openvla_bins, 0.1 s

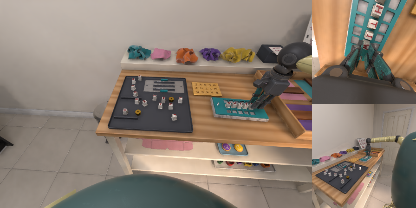R 461 -3 625, 0 68 73, 11 -73 68, 15. Camera 1353, 0 -68 -73

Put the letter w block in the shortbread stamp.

128 129 129 128 128 128 19
